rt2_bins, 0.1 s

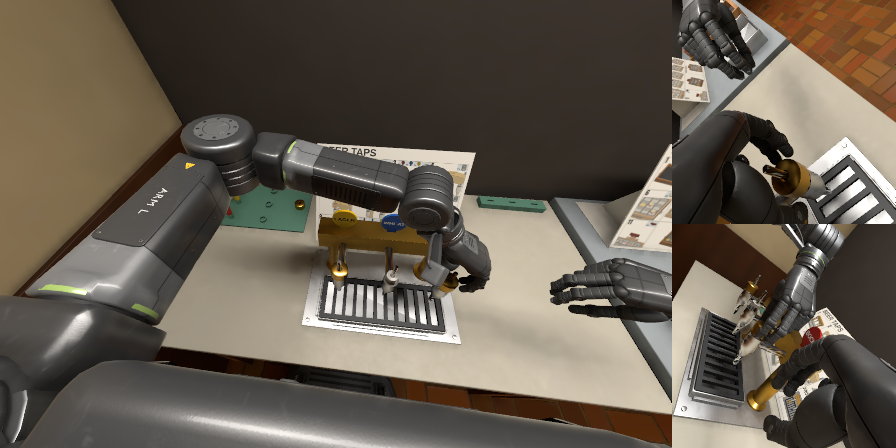R 252 -387 222, 14 38 -91, 31 86 40, 26, tips 15 26 124, 24 67 126, 7 68 126, -10 40 66, -21 39 60. L 281 -194 197, 0 1 -100, 12 99 1, 46, tips 14 -16 124, 24 -77 125, 6 -78 125, -10 -40 66, -21 -39 60. Base. Head 7 52. Camera 76 6 623, 60 8 -80, 12 -99 -1

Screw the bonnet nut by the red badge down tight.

0 128 128 128 128 128 128 185 128 128 128 128 128 128 128 128 128 128 128 128 128 128 128 128 128 128 128 127 160 132 128 128 128 128 128 128 128 128 128 128 128 128 128 128 128 128 128 128 128 128
